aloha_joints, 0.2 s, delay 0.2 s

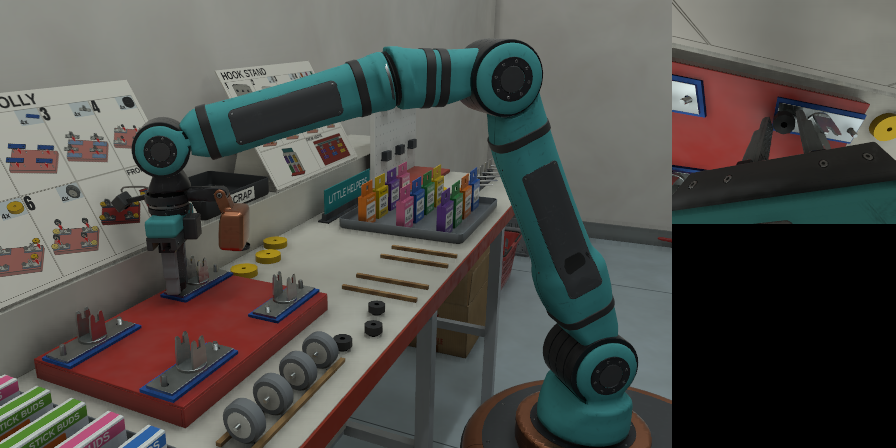R joints -36 18 86 1 76 -167, 683 458 57, -1 0 -100, 40 -92 -1, 34. Base. Camera 38 1196 447, 41 -86 -30, -90 -43 -2
[-0.632, 0.315, 1.497, 0.009, 1.331, -2.919, 0.31, 0.000, 0.000, 0.000]

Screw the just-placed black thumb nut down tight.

[-0.631, 0.313, 1.500, 0.011, 1.325, -2.250, 0.15, 0.000, 0.000, 0.000]
